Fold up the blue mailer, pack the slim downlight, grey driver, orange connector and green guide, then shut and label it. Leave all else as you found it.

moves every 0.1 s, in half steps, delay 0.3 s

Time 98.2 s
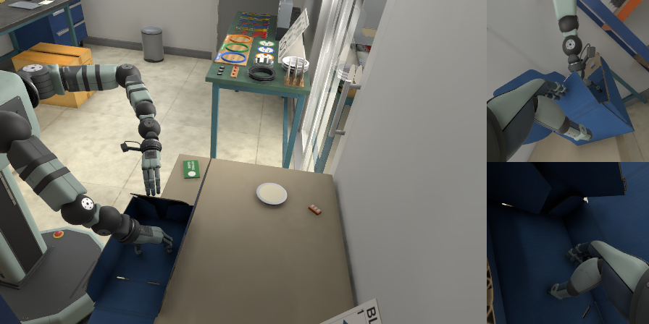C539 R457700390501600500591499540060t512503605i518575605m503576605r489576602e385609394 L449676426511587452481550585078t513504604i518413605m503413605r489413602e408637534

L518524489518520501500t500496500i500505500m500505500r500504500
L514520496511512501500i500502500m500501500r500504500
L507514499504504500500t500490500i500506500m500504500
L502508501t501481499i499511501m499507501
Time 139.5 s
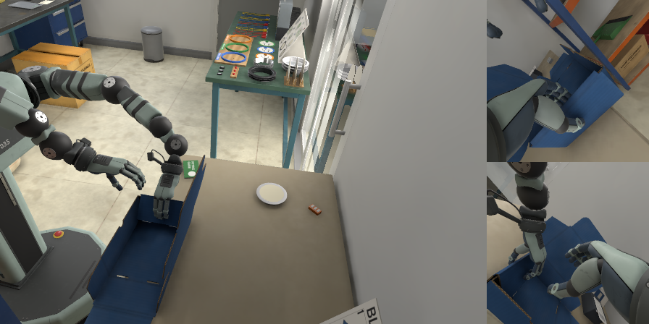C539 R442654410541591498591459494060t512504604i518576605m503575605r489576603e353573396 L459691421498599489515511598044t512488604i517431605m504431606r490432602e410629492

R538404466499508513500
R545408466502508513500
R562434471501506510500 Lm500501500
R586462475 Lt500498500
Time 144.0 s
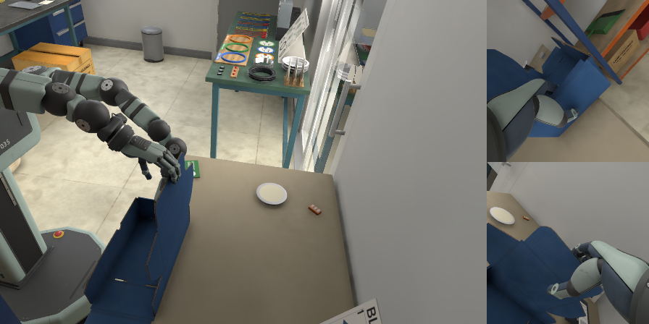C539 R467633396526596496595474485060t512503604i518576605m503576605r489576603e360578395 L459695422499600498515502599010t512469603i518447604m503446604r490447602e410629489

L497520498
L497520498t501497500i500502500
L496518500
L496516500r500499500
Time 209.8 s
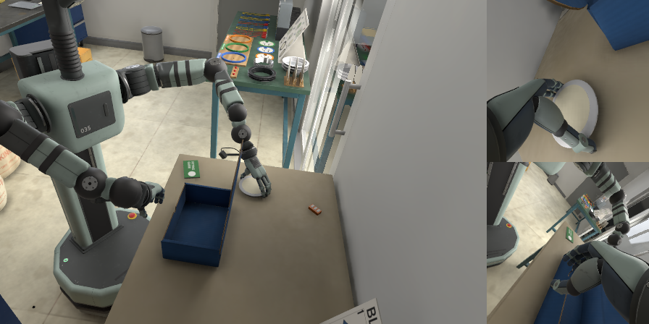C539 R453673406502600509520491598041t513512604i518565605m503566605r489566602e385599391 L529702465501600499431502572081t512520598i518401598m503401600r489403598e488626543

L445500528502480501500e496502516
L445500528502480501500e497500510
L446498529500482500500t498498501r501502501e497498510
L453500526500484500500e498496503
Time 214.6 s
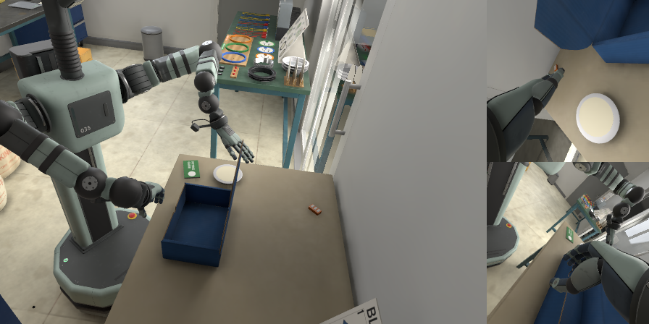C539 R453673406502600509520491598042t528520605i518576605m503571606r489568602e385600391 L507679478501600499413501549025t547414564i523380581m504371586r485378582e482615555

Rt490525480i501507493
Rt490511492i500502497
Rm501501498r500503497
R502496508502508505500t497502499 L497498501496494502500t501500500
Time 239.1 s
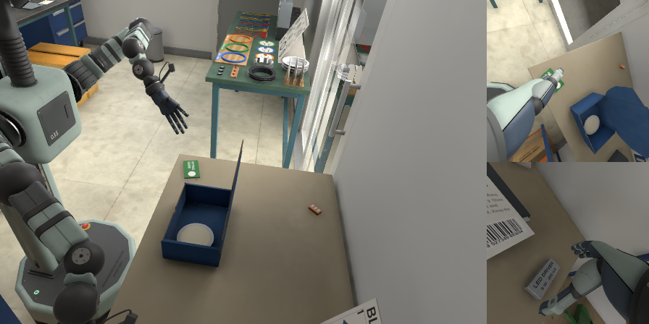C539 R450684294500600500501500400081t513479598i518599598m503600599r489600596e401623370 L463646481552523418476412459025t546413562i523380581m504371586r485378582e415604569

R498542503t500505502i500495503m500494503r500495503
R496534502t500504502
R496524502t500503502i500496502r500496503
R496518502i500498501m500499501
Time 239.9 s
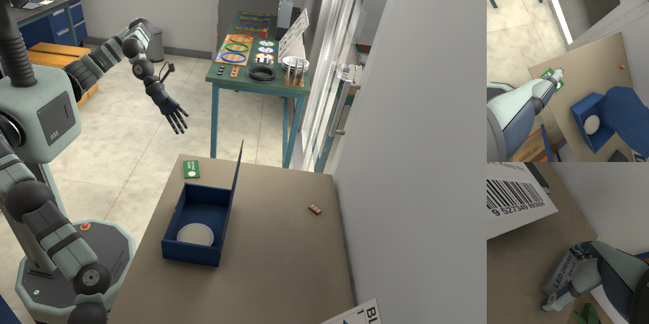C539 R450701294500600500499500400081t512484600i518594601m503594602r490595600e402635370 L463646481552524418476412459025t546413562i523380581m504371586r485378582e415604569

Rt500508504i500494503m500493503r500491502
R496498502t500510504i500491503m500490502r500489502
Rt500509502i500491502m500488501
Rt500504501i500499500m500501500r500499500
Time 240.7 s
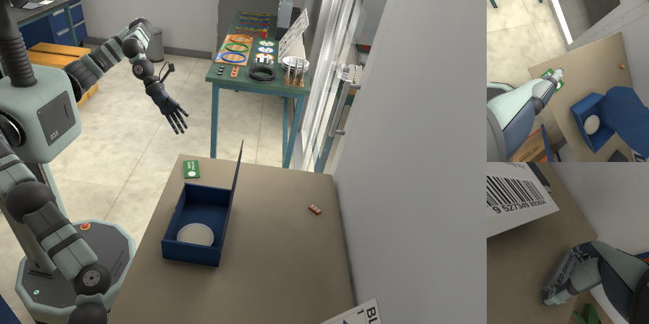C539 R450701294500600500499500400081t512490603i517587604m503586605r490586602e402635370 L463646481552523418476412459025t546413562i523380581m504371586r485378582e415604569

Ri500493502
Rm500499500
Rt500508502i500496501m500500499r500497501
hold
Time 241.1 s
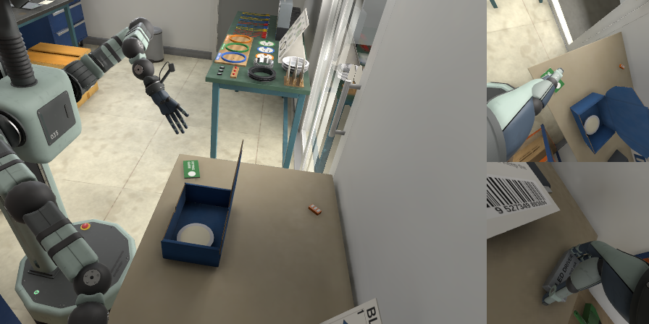C539 R450701294500600500499500400081t513490603i518590604m503589605r489586602e402635370 L463646481552523418476412459025t546413562i523380581m504371586r485378582e415604569

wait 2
R496496502t499508502i500495502m500499501
R496492502t499509502i500494502
R496488502t499513503i500491503m500496501r501497501
R496486502t499514503i500490503m500496501
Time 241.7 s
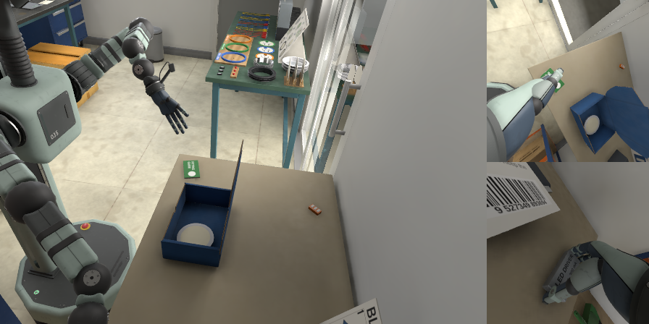C539 R450701294500600500499500400081t513491604i518589604m503589605r489587602e402635370 L463646481552523418476412459025t546413562i523380581m504371586r485378582e415604569

R496480502t499515503i500490503
R496472502t500516503i499489503
R496464502m500497500e502492504
R496462502
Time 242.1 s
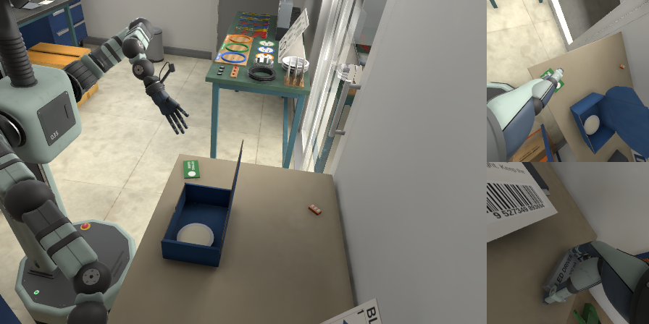C539 R450700294500600500499500400081t512491604i518589604m503587606r490587602e402633370 L463646481552524418476412459025t546413562i523380581m504371586r485378582e415604569

R496462502500502500500
R496464502
R496474502
hold
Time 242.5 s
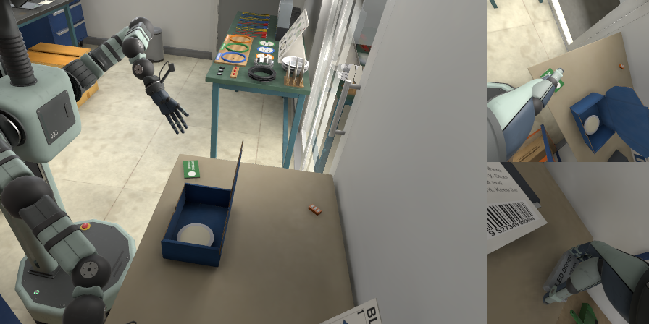C539 R450693294500600500499500400081t512492604i518588604m503587606r490587603e402630370 L463646481552523418476412459025t546413562i523380581m504371586r485378582e415604569

hold
hold
R509492542500490500500
R523486582500480500500
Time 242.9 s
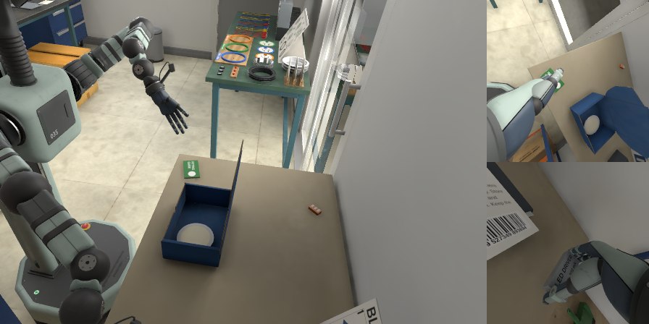C539 R450689294500600500498500400081t512492604i518588604m503587606r490587603e402628370 L463646481552523418476412459025t546413562i523380581m504371586r485378582e415604569

R530478605500474500500
R529480604500474500500
R528484601500476500500
R528486596500476500500
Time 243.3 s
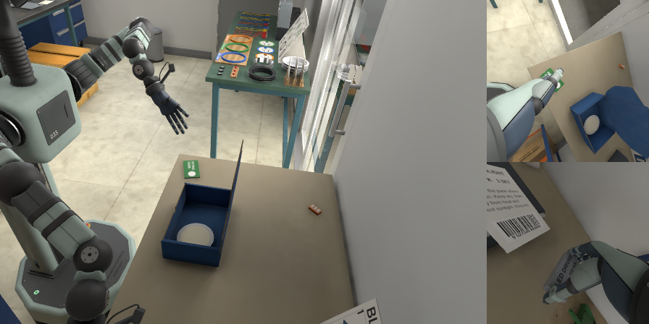C539 R453688302500600500505500400081t512492604i518588604m503587606r490587603e400619370 L463646480552524418476412459025t546413562i523380581m504371586r485378582e415604569

R528484596500474500500
R527484598500472500500
R525484597502474501500
R528484596502474501500
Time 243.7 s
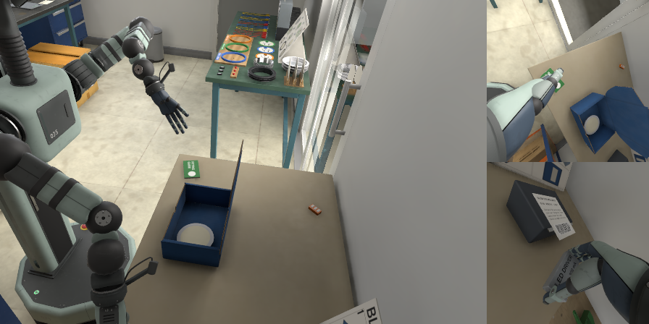C539 R460684325500600500526500403081t512492604i518588604m503587606r490587603e396604374 L463646481552524418476412459025t546413562i523380581m504371586r485378582e415604569

R532486598500472500500
R532488598500472500500
R530486597502470501500t501515503r500497501
R527484594501470498500
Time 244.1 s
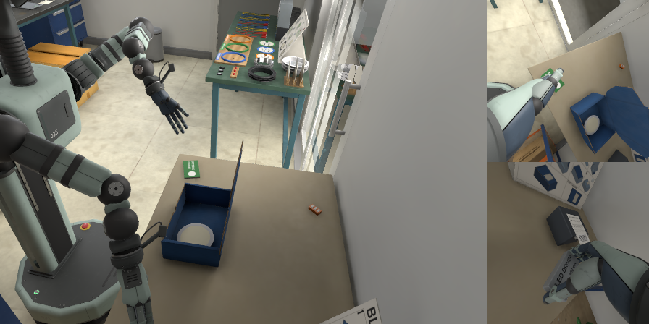C539 R467681345500600500544500410081t512492604i518588604m503587606r490587603e397598380 L463646481552523418476412459025t546413562i523380581m504371586r485378582e415604569

R527484594501470498500
R528486596500468500500
R527486598502468501500
R529486599502466501500
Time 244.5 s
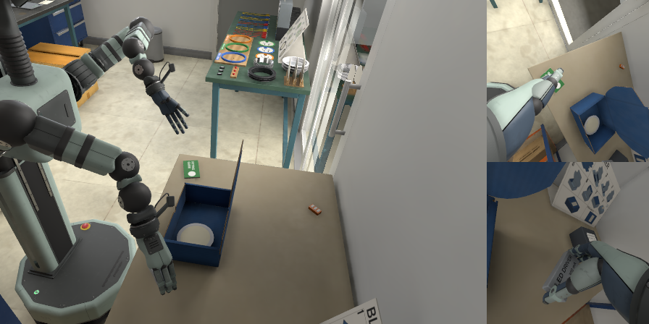C539 R472679363500600500560500420081t512492604i518588604m503587606r490586603e398595385 L463646481552523418476412459025t546413562i523380581m504371586r485378582e415604569

R528486596500466500500
R528486596500466500500
R528486596501464498500
R529488595501462498500
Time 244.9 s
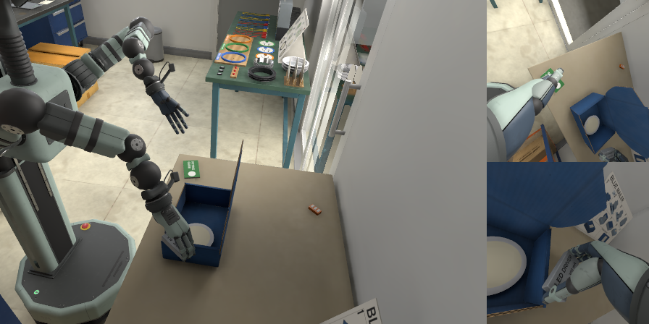C539 R480676386500600500579500439081t513492604i517588604m503587606r490586603e401592394 L463646481552523418476412459025t546413562i523380581m504371586r485378582e415604569

R527490594500462500500
R526492588500462500500
R525498581501462498500
R523508568501466498500
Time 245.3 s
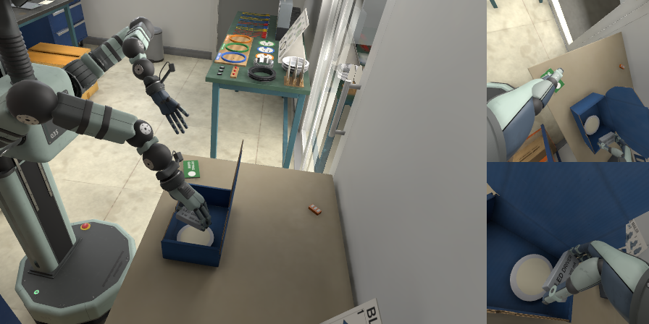C539 R486674404500600500591500459081t513492604i517588604m503587606r490586603e403591400 L463646481552523418476412459025t546413562i523380581m504371586r485378582e415604569

R514528545502478501500
R504546521
R500558504
R498560499
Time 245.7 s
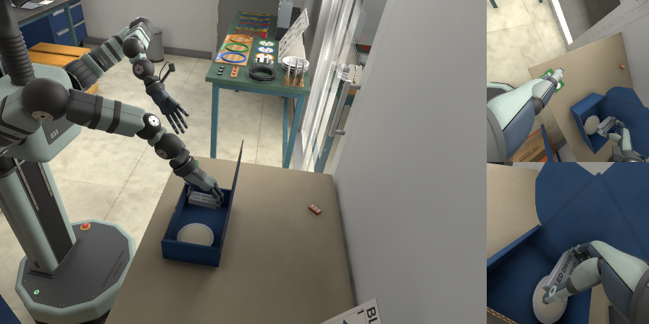C539 R491674421500600500599500484081t513492604i517588604m503587606r490586603e406593406 L463646481552523418476412459025t546413562i523380581m504371586r485378582e415604569

R497558498t499515503i500490503m500496501r500498500
R497556498
R497550498
R497540498
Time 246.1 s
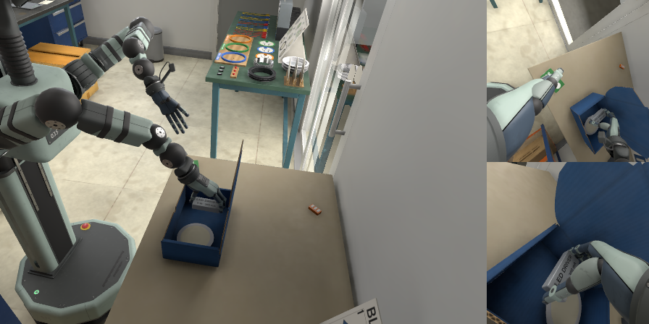C539 R492685424499600500599501488081t513492604i517588604m503587606r490586603e410600407 L463646481552523418476412459025t546413562i523380581m504371586r485378582e415604569

R498528499
R498520499
R498518499
R497516498
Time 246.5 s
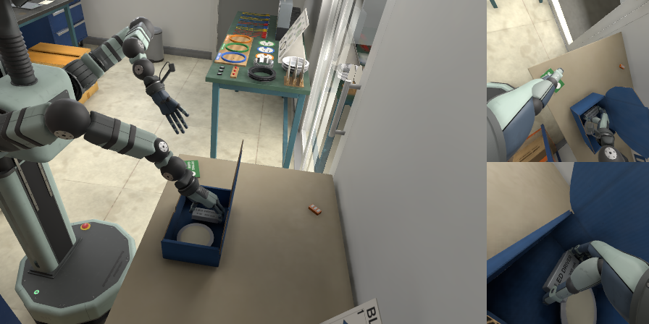C539 R492696424499600500599501488081t512491604i518588605m503586606r489586603e413606407 L463646481552523418476412459025t546413562i523380581m504371586r485378582e415604569

hold
hold
R497506498
R497506498499500502500
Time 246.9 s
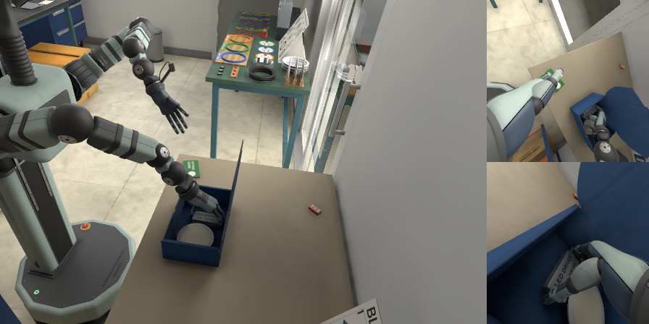C539 R492700424500600501599500488081t512491604i517588605m503586606r489586603e414608407 L463646481552523418476412459025t546413562i523380581m504371586r485378582e415604569

R498498499500500500500
hold
hold
hold
hold
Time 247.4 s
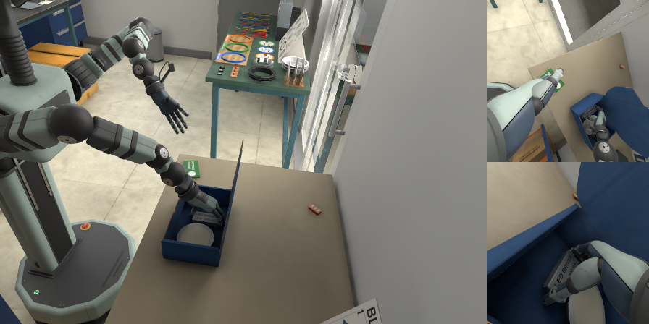C539 R493699424501600500599499488081t512491604i517588605m503586606r489586603e414608407 L463646481552523418476412459025t546413562i523380581m504371586r485378582e415604569

R498498499500500500500
hold
hold
Rt501516503i499491502m500498500r501497501
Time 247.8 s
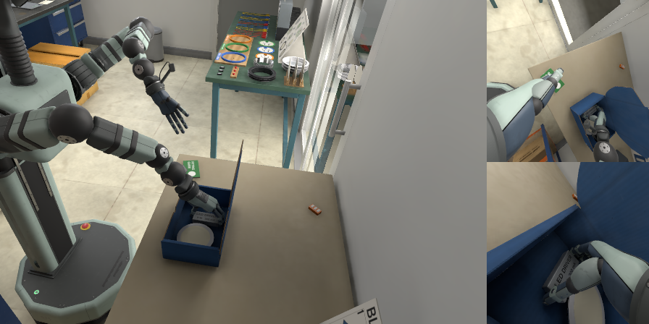C539 R493699424501600501599499488081t512491604i518588605m503586606r489586603e414608407 L463646481552523418476412459025t546413562i523380581m504371586r485378582e415604569

Rt501512503i499494502r501498500
Rt500504501i500498501m500499500r500499500
Rt499500500i501500500m500501500r500501500
Rt499500500i500501500
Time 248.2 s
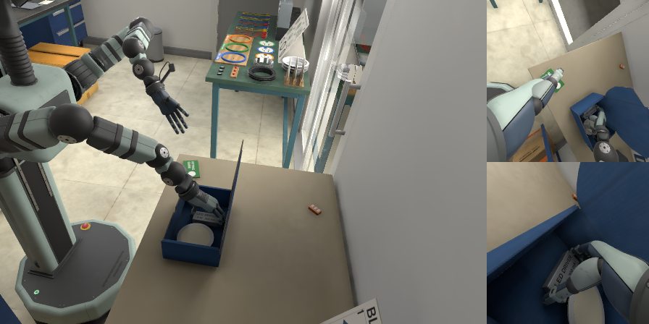C539 R493699424501600501599499488081t512491604i517588604m503586606r490586603e414608407 L463646481552523418476412459025t546413562i523380581m504371586r485378582e415604569

Rt499500500m500501500r500502500
Rt501500500i500501500m500502500
Rt500498499i500503499m500503499r500503499
hold
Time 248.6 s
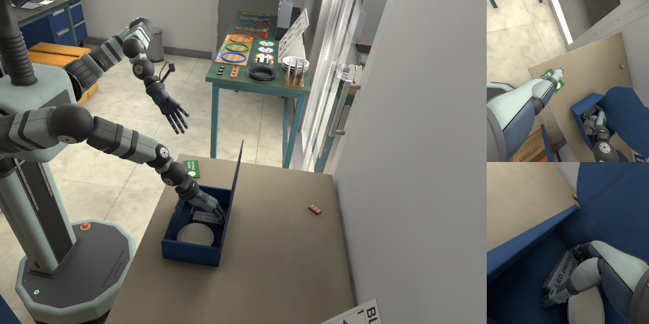C539 R493699424501600501599499488081t512488603i518589604m503587606r490587603e414608407 L463646481552523418476412459025t546413562i523380581m504371586r485378582e415604569

hold
Rt500499499i500501499m500502499r500503499
Rt501500500m500502499
Rm500502499
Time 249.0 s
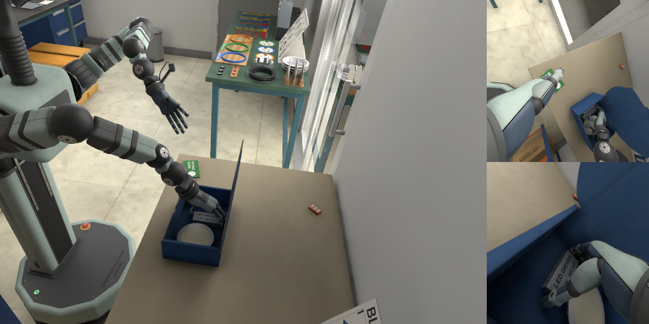C539 R493699424501600501599499488081t512487602i518592603m503590605r490590602e414608407 L463646481552523418476412459025t546413562i523380581m504371586r485378582e415604569

hold
hold
R497498498
R497490498499500502500
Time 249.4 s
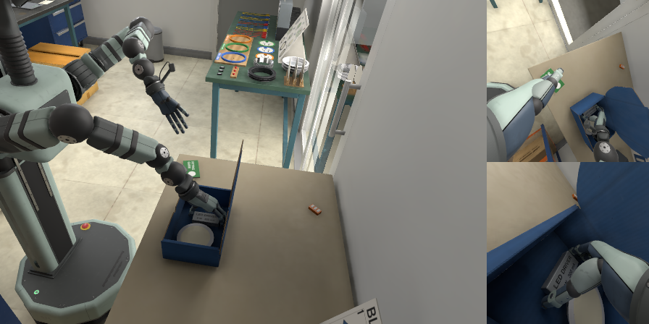C539 R493699424501600501599499488081t513487602i518589604m503592604r490592601e414608407 L463646481552523418476412459025t546413562i523380581m504371586r485378582e415604569

R495480497
R496462500
R496444500
R496426500
R497414498
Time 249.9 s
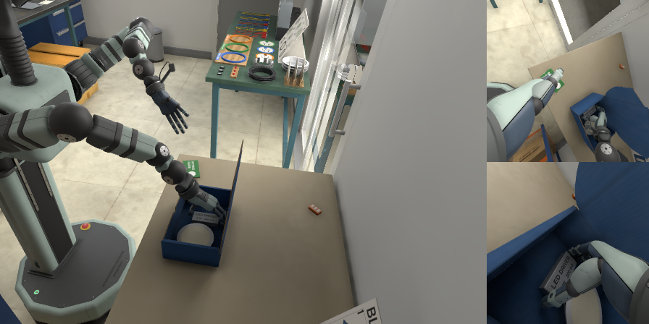C539 R493698423500600500599500488081t513487602i518589604m503592604r490592601e414607407 L463646481552523418476412459025t546413562i523380581m504371586r485378582e415604569

R498410499
R498416499
R497446498
R497478498
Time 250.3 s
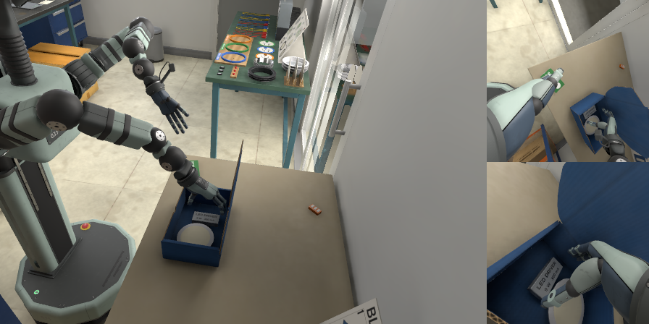C539 R492684423500600500599500488081t513487602i518589604m503592604r490592601e409598407 L463646481552523418476412459025t546413562i523380581m504371586r485378582e415604569

hold
hold
hold
hold
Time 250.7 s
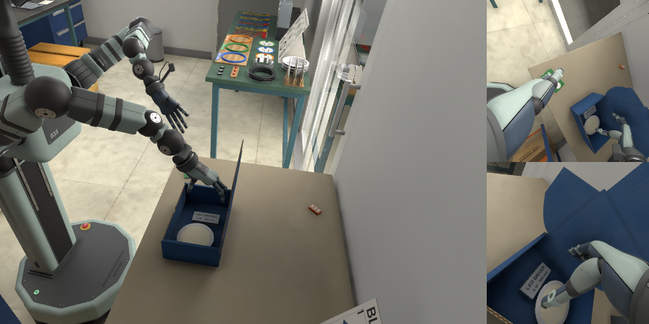C539 R492672423500600500599500488081t513487602i518589604m503592604r490592601e406593407 L463646481552523418476412459025t546413562i523380581m504371586r485378582e415604569

R498498496
hold
hold
hold
R462494490500490496500
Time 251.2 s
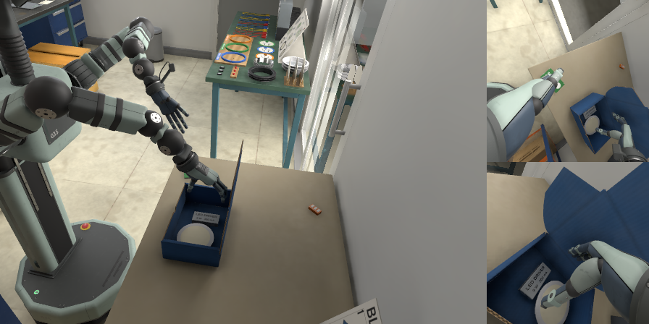C539 R492672423500600500599500488081t513487602i518590604m503592604r490592601e406593407 L463646481552523418476412459025t546413562i523380581m504371586r485378582e415604569

R428488482500480488500
R408484475502476485500
R407486477502474485500
R412488480502474488500
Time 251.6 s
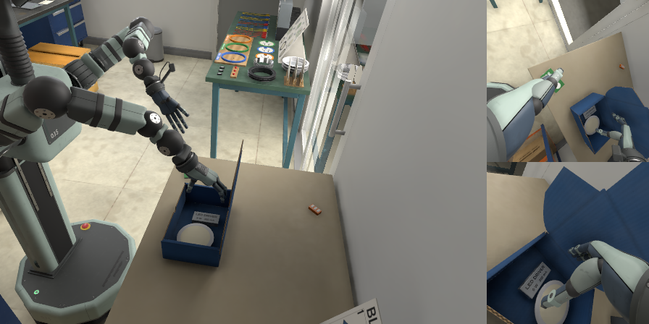C539 R490672423501600500600499490081t513487602i518590604m503592604r490592601e404591405 L463646481552523418476412459025t546413562i523380581m504371586r485378582e415604569

R414488481502476488500e432488425
R414490481501476487500i500502499e429496423
R417490480500476488500e429504427
R447492488501484494500e454506455
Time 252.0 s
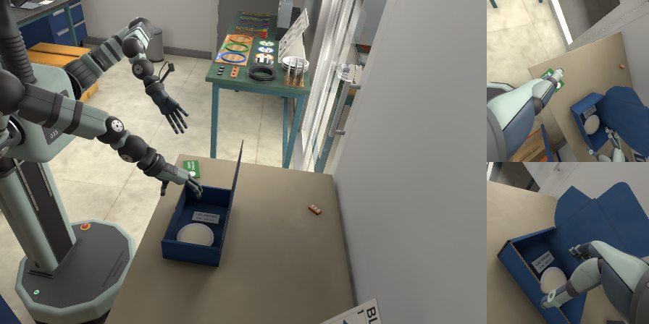C539 R472669418512599502599488508081t513487602i518590604m503592604r490592601e389583390 L463646481552523418476412459025t546413562i523380581m504371586r485378582e415604569

R479496497501494498500
R497500501
hold
hold
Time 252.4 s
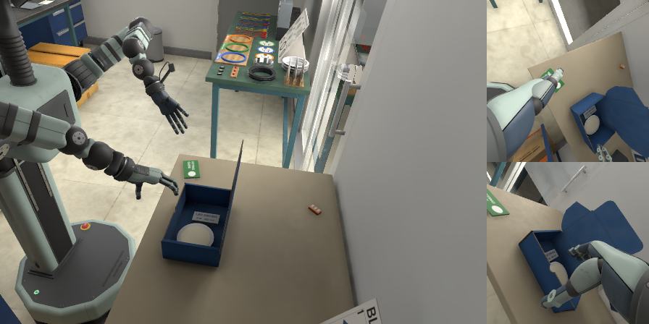C539 R457667415520598505595480523081t513487602i517589604m503592604r490592601e376582377 L462646481552523418476412459025t546413562i523380581m504371586r485378582e415604569

hold
B501501503
B506503511
B513505523
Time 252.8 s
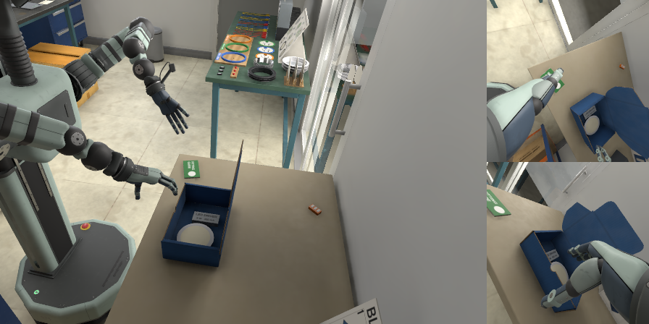C539 R457667415519598505595480523081t513487602i517589604m503592604r490592601e375582377 L463646481552523418476412459025t546413562i523380581m504371586r485378582e415604568

B520509536
B526512547
B531515557
B535517565
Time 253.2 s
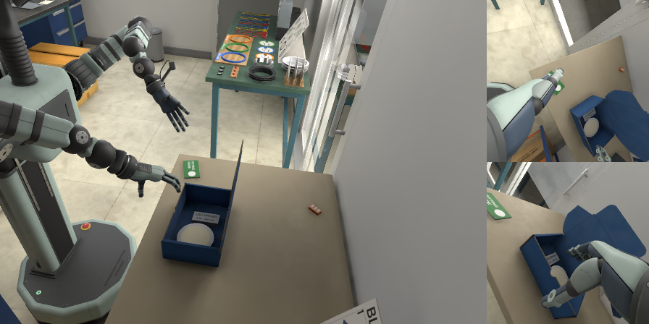C539 R460667419519598506594480526081t513487602i517589604m503592604r490592601e381582378 L464646485555523420477412458025t546413562i523380581m504371586r485378582e415604571

B539520573
B541521577
B542521579
B543522581
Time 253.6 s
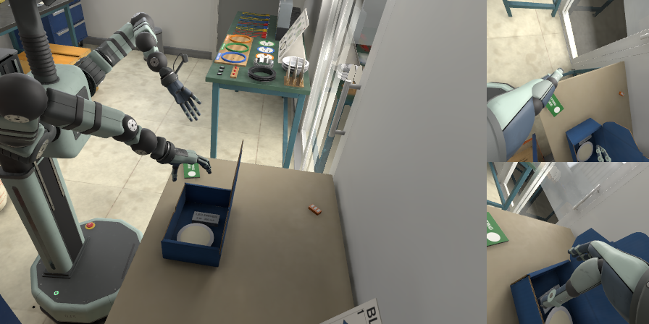C539 R481667443518598509589480541081t513487602i518589604m503592604r490592601e409582390 L475646508567524430484412455025t546413562i523380581m504371586r485378582e411604586

B542522579
B541521576
B537519570
B533516562
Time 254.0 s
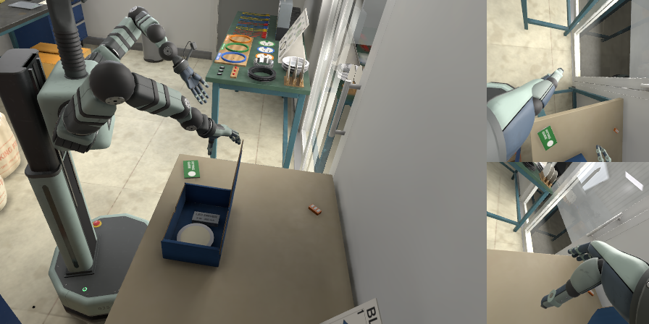C539 R505667488515598513576480562081t513487602i518590604m503592604r490592601e452582422 L482646550583524449496412453025t546413562i523380581m504371586r485378582e399604611

B528514552
B523511543
B517508531
B510504519
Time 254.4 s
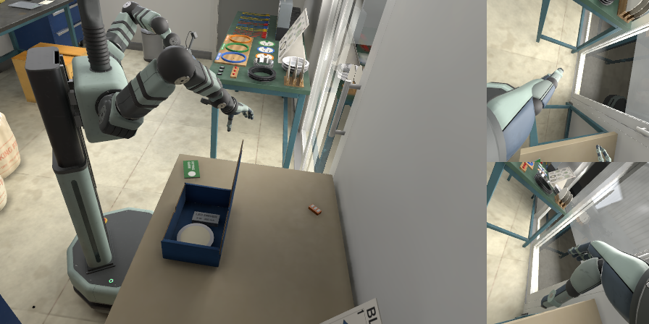C539 R515667526512598515562481576081t513487602i518590604m503592604r490592601e475582448 L481646582591523466505412453025t546413562i523380581m504371586r485378582e388604624

hold
Ri500502499
hold
hold
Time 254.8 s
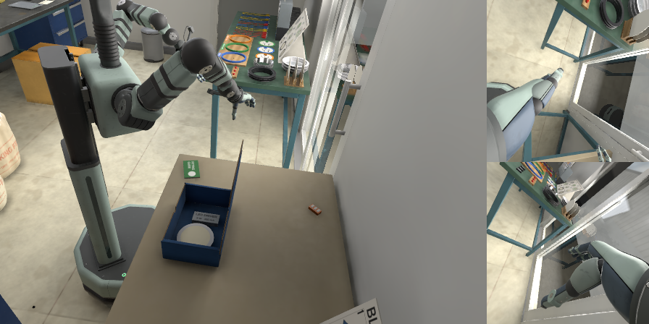C539 R517667542511598516556481581081t513487602i518590604m503592604r490592601e481582458 L478646595593523473509412454025t546413562i523380581m504371586r485378582e384604628

hold
hold
hold
hold
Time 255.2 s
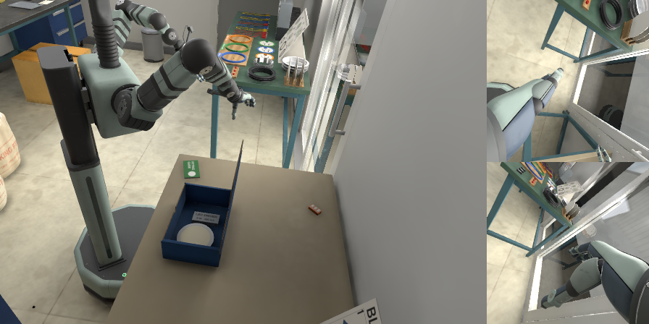C539 R517667541511598516556480580081t513487602i517589604m503592604r490592601e482582458 L478646594594523474509412453025t546413562i523380581m504371586r485378582e384604628

hold
hold
Ri500502499
Rt500502501i500501500m500499501r500499500
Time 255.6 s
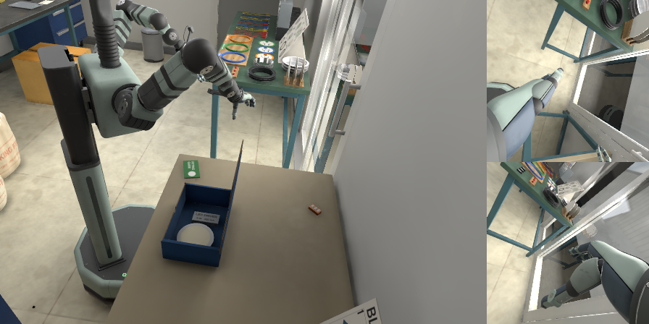C539 R517667541511598516556480581081t513487602i517589604m503592604r490592601e482582458 L478646594594523473509412453025t546413562i523380581m504371586r485378582e384604628

Ri500501500m500498501r500498501
Rt500502501i500501500
hold
Rm500499500
hold
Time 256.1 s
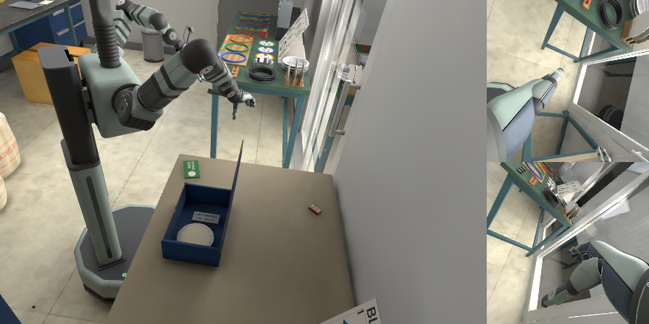C539 R517667541511598516556480581081t513489603i517589604m503590605r490591602e482582458 L478646594594523474509412453025t546413562i523380581m504371586r485378582e384604628

Rt500501500i500497501m500499500r500499500
R513504477499510502500t500504501i500493501m500496500r500495500
R534508448501526503500t500506501i500493501m500494500r500495500
R548510431500536504500t500508501i500494500m500494500r500495500
R551510426500538504500m500494500r500495500
R551510426500538504500m500499500r500495500
